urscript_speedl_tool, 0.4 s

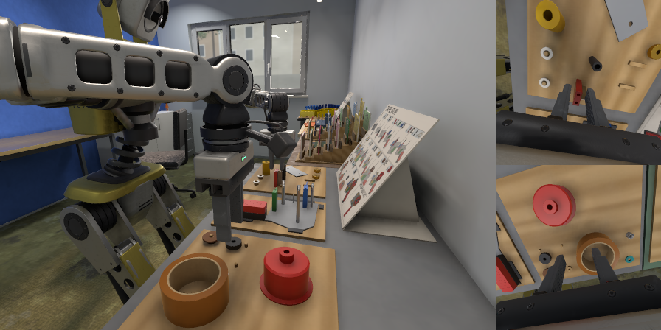R -31 200 341, 0 100 0, -29 0 -96, 44. L 92 257 804, 0 100 0, 95 0 -31, 25. Base. Camera 323, -1 30 95, 100 2 0

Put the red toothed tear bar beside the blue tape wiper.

speedl(in_tool([0.000, 0.000, 0.000, 0.00, 0.00, 0.00]), a=5) # right
rq_move(152) # right
speedl(in_tool([0.000, 0.003, 0.057, 0.00, 0.00, 0.00]), a=5) # left
rq_move(198) # left
set_base([0.000, 0.000, 0.000])
